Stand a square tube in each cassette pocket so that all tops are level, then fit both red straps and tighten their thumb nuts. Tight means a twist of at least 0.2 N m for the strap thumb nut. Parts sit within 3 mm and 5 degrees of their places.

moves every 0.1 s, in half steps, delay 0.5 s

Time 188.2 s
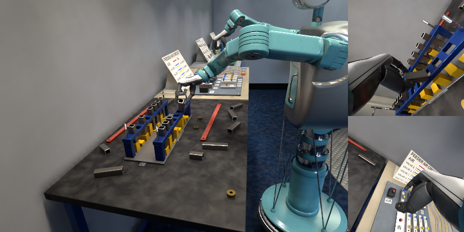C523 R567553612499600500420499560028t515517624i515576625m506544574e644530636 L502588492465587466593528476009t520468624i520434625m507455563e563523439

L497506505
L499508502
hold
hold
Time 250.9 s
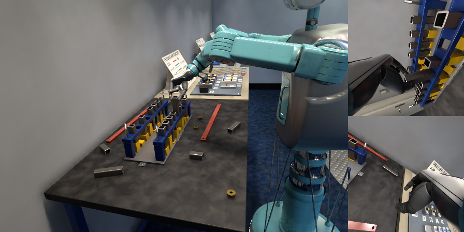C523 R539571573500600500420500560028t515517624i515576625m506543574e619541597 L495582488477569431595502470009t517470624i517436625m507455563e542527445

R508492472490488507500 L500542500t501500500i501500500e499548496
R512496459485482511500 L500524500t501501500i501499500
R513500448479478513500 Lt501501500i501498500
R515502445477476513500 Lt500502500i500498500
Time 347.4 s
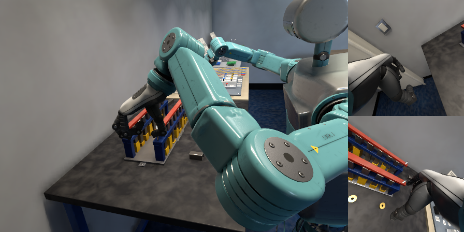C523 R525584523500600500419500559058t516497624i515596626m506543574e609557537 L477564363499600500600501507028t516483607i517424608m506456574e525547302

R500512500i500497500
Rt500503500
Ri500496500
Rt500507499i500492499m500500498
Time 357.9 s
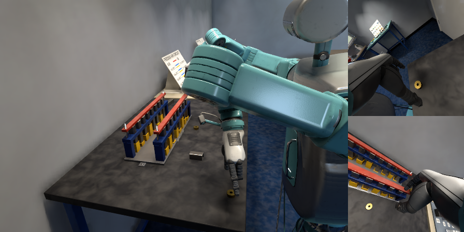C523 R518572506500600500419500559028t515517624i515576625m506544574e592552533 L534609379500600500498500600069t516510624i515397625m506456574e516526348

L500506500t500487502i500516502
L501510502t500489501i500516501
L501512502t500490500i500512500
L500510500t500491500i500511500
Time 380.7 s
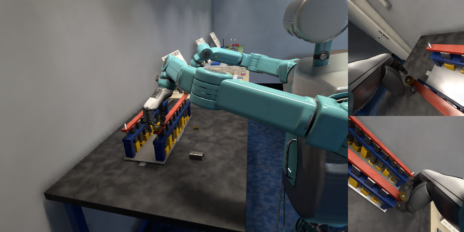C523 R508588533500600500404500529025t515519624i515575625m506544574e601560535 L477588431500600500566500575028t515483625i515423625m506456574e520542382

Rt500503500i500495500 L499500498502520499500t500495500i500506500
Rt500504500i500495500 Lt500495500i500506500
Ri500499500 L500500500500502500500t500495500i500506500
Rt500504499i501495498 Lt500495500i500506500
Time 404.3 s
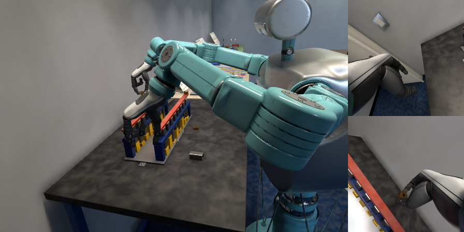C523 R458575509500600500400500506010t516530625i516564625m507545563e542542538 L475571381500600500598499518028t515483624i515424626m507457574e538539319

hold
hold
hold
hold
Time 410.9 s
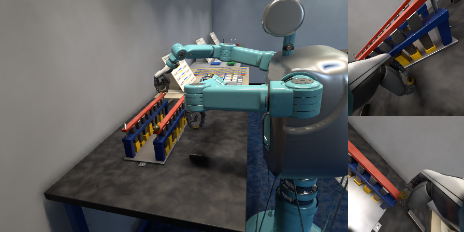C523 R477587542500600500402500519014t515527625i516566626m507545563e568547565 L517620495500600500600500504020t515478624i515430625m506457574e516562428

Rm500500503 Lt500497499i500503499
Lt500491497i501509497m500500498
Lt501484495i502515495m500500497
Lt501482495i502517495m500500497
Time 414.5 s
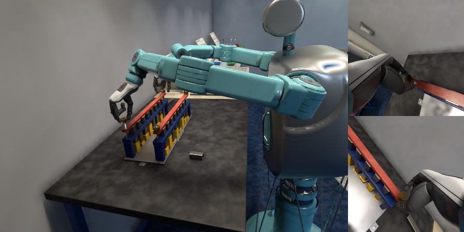C523 R477587542500600500400500505028t515517625i516576626m506544574e569548566 L446582440500600500582500557010t516471624i516437625m507455563e511536396

L499510503
L500506500
L498504501
L497504499
L499504496
L501504496
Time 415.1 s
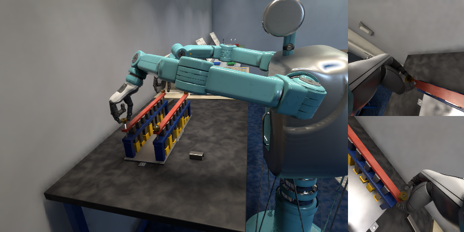C523 R477587542500600500400500505028t515517625i516576626m506544574e569548566 L446583440500600499582501557010t516471624i516437625m507455563e511537396

L503504497
L503504501
L501502504
L499502504
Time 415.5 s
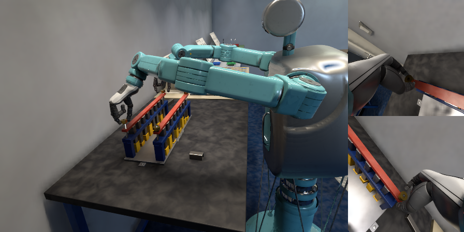C523 R477587542500600500400500505028t515517625i516576626m506544574e569548566 L446584441500600499582501557010t516471624i516437625m507455563e511537397

L498504501
L497508499
L499510498
L500512500
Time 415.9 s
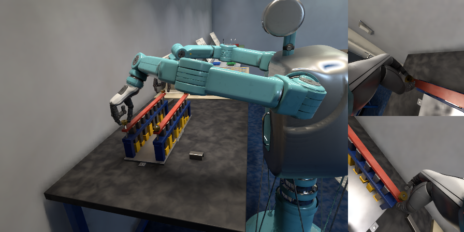C523 R477587542500600500400500505028t515517625i516576626m506544574e569548566 L446584440500600499582501557010t516471624i516437625m507455563e511537396

L498510501
L498506501
L498502501
hold
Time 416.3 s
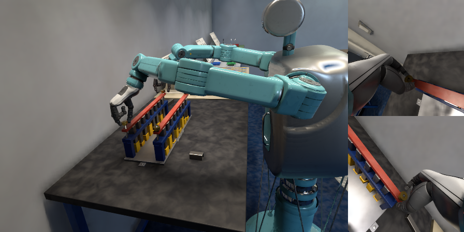C523 R477587542500600500400500505028t515517625i516576626m506544574e569548566 L446585440500600499582501557010t516471624i516437625m507455563e511538396

hold
L498502501t502491498i501508498
Lt501500500i500501500
Lt500501500i500499500
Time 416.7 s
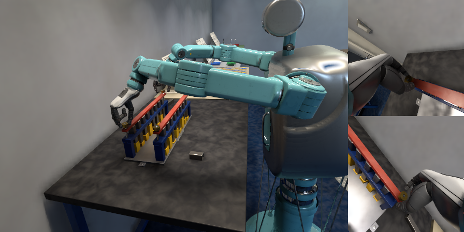C523 R477587542500600500400500505028t515517625i516576626m506544574e569548566 L446587440500600499582501557010t516471624i516437625m507455563e511538396

Lt500501500i500498500
Lt500501500i500498500
Lt500502500i500497500
Lt500509500i500492500m500501504
Lt500510500i500490500m500500506
Lt500507500m499500506
Lm499500506
Lm500501505
hold
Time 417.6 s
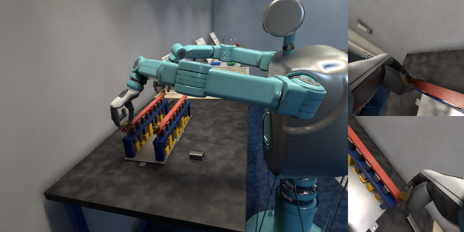C523 R477587542500600500400500505028t515517625i516576626m506544574e569548566 L446588440500600499582501557015t515474624i516434625m507455563e511539396

Lm500500502
hold
Lt500499500
hold
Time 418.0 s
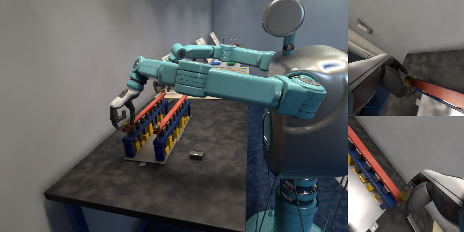C523 R477587542500600500400500505028t515517625i516576626m506544574e569548566 L446588440500600499582501557028t515483624i516424626m506456570e511539396

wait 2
L500500500502498499500
L500498500502492499500
L500498500502492499500
L500500500500494500500
L500500500500498500500
hold
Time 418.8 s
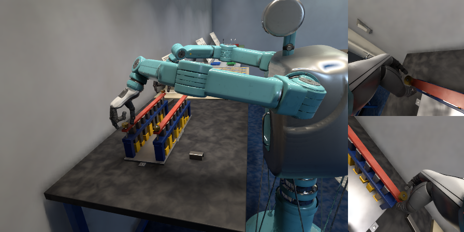C523 R477587542500600500400500505028t515517625i516576626m506544574e569548566 L446587440500600499582501557028t515483624i516424626m506456574e511539396

hold
R484498490 L493500479
R469498481 L486498462
R462498480 L481500460
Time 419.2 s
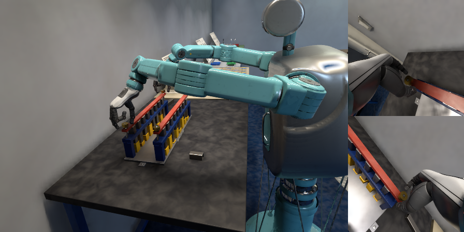C523 R477587542500600500400500505028t515517625i516576626m506544574e569548566 L446587440500600500579500561028t515483624i516424626m506456574e511539397

R468500491 L481500472
R474500504t500503499 L478500482
R476502510t499506499 L474502489t502492500
R479502519t497508499 L473502500t504490500
R486500528t495509499 L474502512t507490500
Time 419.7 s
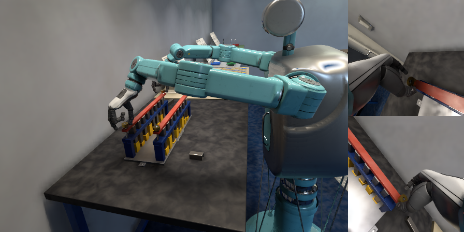C523 R474587540500600500400500505029t515517625i516576626m506544574e566548563 L445587437500600500579500561029t515484624i516424626m506456574e511539395

R498500532500498500500t492507499 L482500522t508493500
R506502534 L490500528t510495500
R516502531t487500500 L501500531t509501500
R525502519t489494500 L511502528t505505500
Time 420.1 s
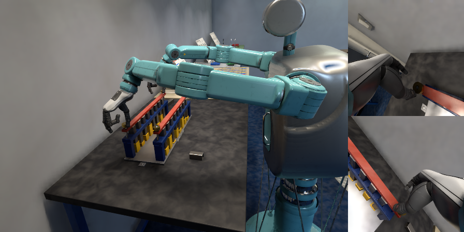C523 R469587539500600500400500505033t519512625i516576626m506544574e562548558 L441587432500600500579500561034t510488624i516424626m506456574e511539393

R529504506t492489501 L519502519t502507501
R527502492t497488501 L524502509t499508501
R518500484t500490501 L525500498t497508501
R510498478t503492501 L522500489t495506500
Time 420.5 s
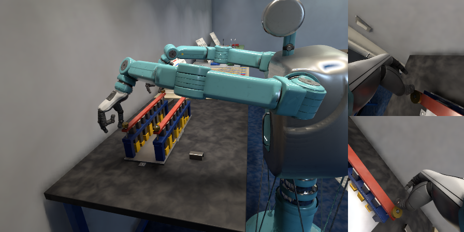C523 R467587543500600500400500504019t520526623i516576626m506544574e561549558 L437587434500600500579500561020t515475624i516424626m506456574e510540399

R501500477t505495501 L515500481t493505500
R495500477t507498501 L509500476t492502500
R486500481t507502501 L498500473t491499500
R479500488t506505501 L490502474t492495500
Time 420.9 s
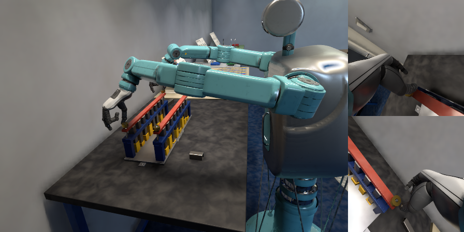C523 R472587545500600500400500504025t507521623i516576626m506544574e566549562 L440587439500600500579500561024t522479624i516424626m506456574e510540400

R474500498t504507500 L481502479t495493500
R475500508t503510500 L475502487t498491500
R481502519t500512499 L473500500t502490499
R488502527t497511499 L476500510t505490499
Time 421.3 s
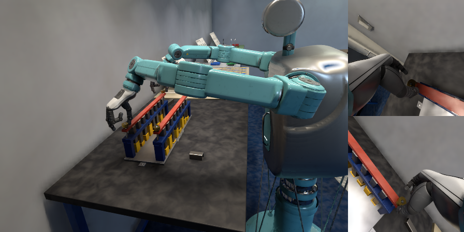C523 R473587541500600500400500504035t510510624i516576626m506544574e565549562 L443587437500600500579500561034t519489625i516424626m506456574e511539395

R497502530t494509499 L483502520t507492500
R504502532 L490502528t508496500
R516502531 L499502530t509501501
R524502522t488496500 L509502529t508505501
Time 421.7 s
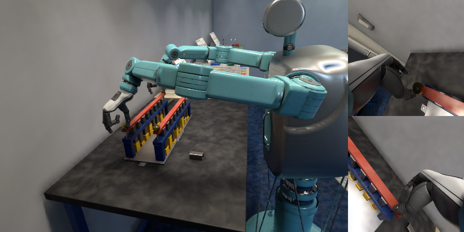C523 R468587539501600500400501504035t519510625i516576626m506544574e562549558 L441587432500600500579500561033t508488624i516424626m506456574e511540394

R528504510t489490501 L519502521t506509502
R529506497t491485502 L526502515t503511502
R523504486t496481502 L528502502t499513502
R514504479500500500500t501483502 L524500490t495512501
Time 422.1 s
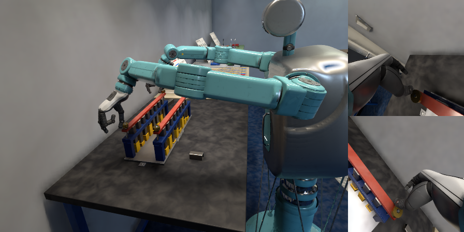C523 R467587543500600500400500504020t523526623i516576626m506544574e561549558 L437587434500600500579500561020t510475623i516424626m506456574e510541399

R502500474t504488501 L515500481t494508500
R493500477t506494501 L509502476t493504500
R486500481t506499501 L498502475t493500500
R480500490t506503501 L490500476t494496500
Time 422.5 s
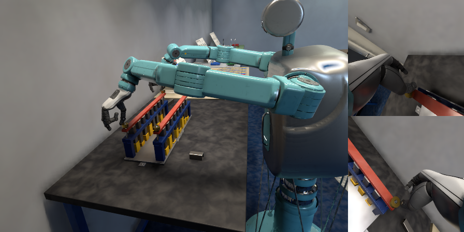C523 R471587545500600500400500504017t509528622i516576626m506544574e565549562 L439587439500600500579500561021t522476624i516424626m506456574e510540401

R477500499t505506500 L482500483t497493500
R477502507t503508500 L477500488t498491499
Rt501511499 L482502495t502489499
R492502507t498513499 Lt505489500
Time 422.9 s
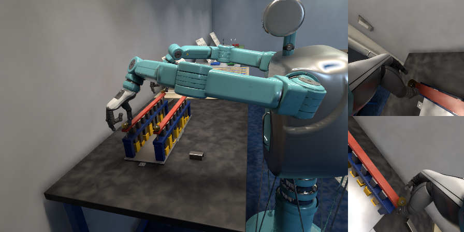C523 R473587541500600500400500504035t509510624i516576626m506544574e565549562 L443587437500600500579500561034t519489625i516424626m506456574e511539395

Rt495512499 Lt507491500
Rt495509499 Lt507493500
Rt493507499 Lt508495500
Rt493505499 Lt508498500
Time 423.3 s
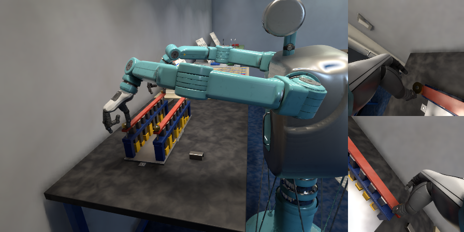C523 R469587539500600500400500504038t519507625i516576626m506544574e562549558 L441587433500600500579500561036t509491624i516424626m506456574e511540393

R499502511t492503500 L495500506
R495502518t492501500 L488500510t506502501
R496502526t492499500 L485502517t506504501
R503502529t492496500 L487502525t505505501
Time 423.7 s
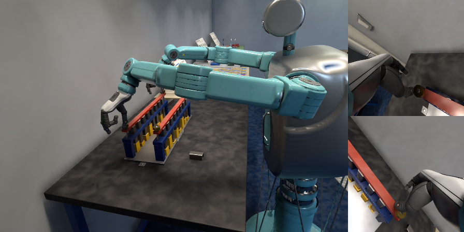C523 R468587539500600500400500504027t520518624i516576626m506544574e561549557 L440587432500600500579500561025t511480624i516424626m506456574e510540394

R513504527t493493501 L495502531t504507501
R521504521t495490501 L505502530t503508501
R525504513t497488501 L514502525t501509501
R527504500t501487501 L522502518t499510501
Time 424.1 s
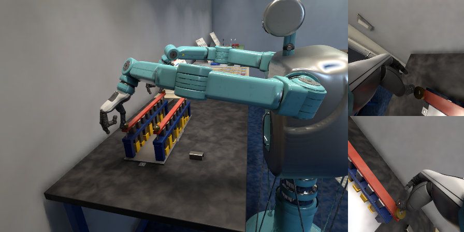C523 R467587540500600500400500504021t518524624i516576626m506544574e561549557 L439587432500600500579500561022t515477624i516424626m506456574e510540395

R524502490t503489501 L526502509t496510501
R517500482t505493501 L524500497t494508500
R508500479t505497501 L519500488t494504500
R497500478t505500500 L513500481t494500499
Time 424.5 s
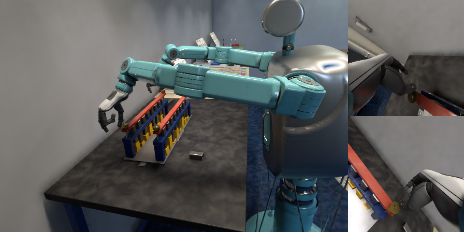C523 R468587545500600500400500504019t510526623i516576626m506544574e563549559 L437587436500600500579500561022t520477624i516424626m506456574e510541401

R490500480t504502500 L504500478t495497499
R483500485t503504500 L495500477t496495499
R479500492t502506500 L487502479t498494500
R477500501t501507500 L481502485t500492500
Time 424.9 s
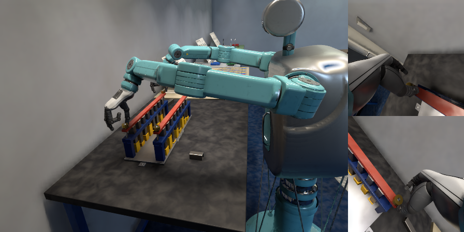C523 R473587544500600500400500504033t511512624i516576626m506544574e566549563 L442588439500600500579500561032t520487625i516424626m506456574e510540399

R478502511t500509499 L475502495t502491500
R481502521t498511499 L475502506t504490500
R488502529t495510499 L478502515t506492500
R499502532t492508499 L484502524t508494500
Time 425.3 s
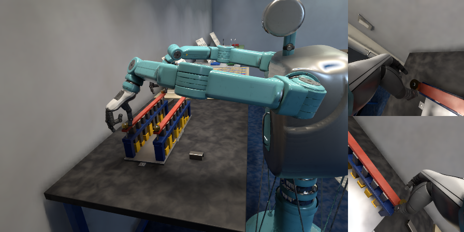C523 R472587540500600500400500504035t515510625i516576626m506544574e564549561 L443587435500600500579500561036t514490624i516424626m506456574e511539393

R508502533 L493502530t509498500
R519502528t488500500 L504500532t508502501
R526504517t489494501 L515500527t506506501
R528504504t491489502 L523502520t503508501
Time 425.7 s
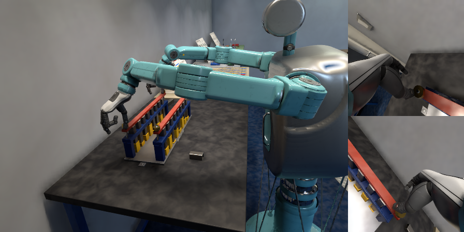C523 R467587540500600500400500504031t522514624i516576626m506544574e561549557 L439588432500600500579500561029t508484624i516424626m506456574e510540395

R525504492t495485502 L526502511t500510501
R519502481t500485502 L525502498t496512502
R511502475t503488501 L522500489t494510501
R500500475t506492501 L517500480t492508501
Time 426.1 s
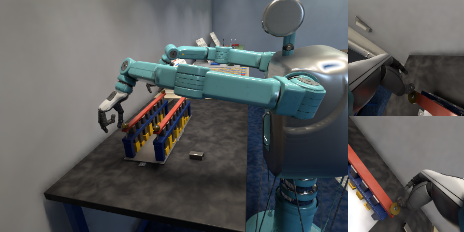C523 R468587544500600500400500505015t518530622i516576626m506544574e563549559 L437588436500600500579500561019t516474623i516424626m506456574e510541401

R491500478t507497500 L507502475t491503500
R482500483t507501500 L496502474t492499500
R479500492t506504500 L487502479t493495499
R477502501t504507500 L480500483t496492499
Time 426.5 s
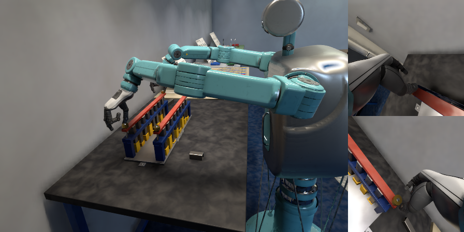C523 R473588544500600500400500504027t506518624i516576626m506544574e566550563 L441588439499600500579500561026t523480624i516424626m506456574e510540399

R478502511t502509500 L476502491t499490499
R481502521t499511500 L476502503t503489499
R489502526t496512499 L478502515t505490500
R499502530t493510499 L484500524t507492500
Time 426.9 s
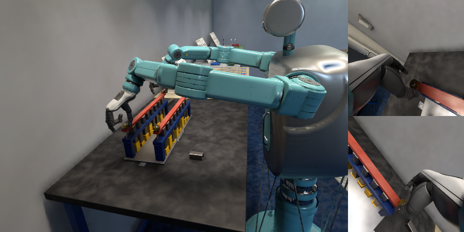C523 R472587540500600500400500504037t512509624i516576626m506544574e564549561 L443588435500600500579500561037t517492625i516424626m506456574e511539394

R508502533t492509499 L493502530t509496501
R517502533t490504500 L504502532t509500501
R526502521t488497501 L513502529t508504501
R530504507t486491501 L522502523t505509502
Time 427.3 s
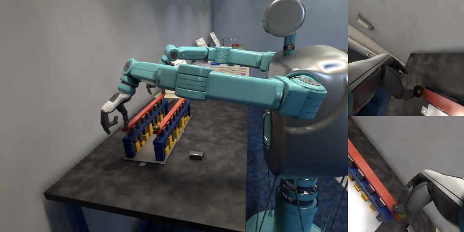C523 R467587540500600500400500504033t522512625i516576626m506544574e561550557 L439588432500600500579500561031t508486623i516424626m506456574e510540395

R527506500t488484502 L523502514t502512502
Rt492478503 Lt498514502
R510504497t498478503 L509500501t495513501
Rt502485501 Lt493510500
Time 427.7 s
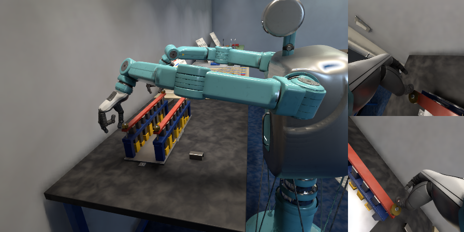C523 R468587544500600500400500505015t523530622i516576626m506544574e562550559 L437588436500600500579500561018t514473623i516424626m506456574e510541400

Rt506498501 Lt493506500
R502500499t507504500 Lt493502500
R504500492t506506500 L507500496t494499500
R505500484t504505500 L516500491t496497499
